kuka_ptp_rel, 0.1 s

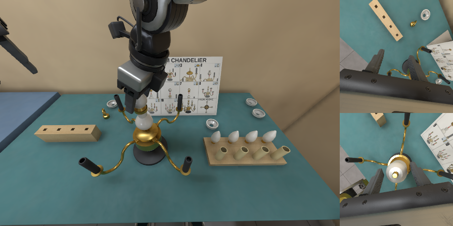R joints 151 0 -129 106 -23 34 173, 363 86 275, 16 35 -92, 92 -40 1, 64. L joints 140 73 -106 112 -75 109 -101, 364 352 355, 20 8 -98, 64 -77 7, 56. Torso joints 360. Base. Head 0 46. Camera 121 0 474, 70 0 -72, 0 -100 0

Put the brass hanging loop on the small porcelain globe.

R: PTP_REL {A1 0.35, A2 0.44, A3 0.28, A4 -0.37, A5 0.25, A6 0.97, A7 -0.20}
L: PTP_REL {A1 -0.45, A2 -0.19, A3 -0.22, A4 -0.14, A5 -0.32, A6 -0.38, A7 1.69}
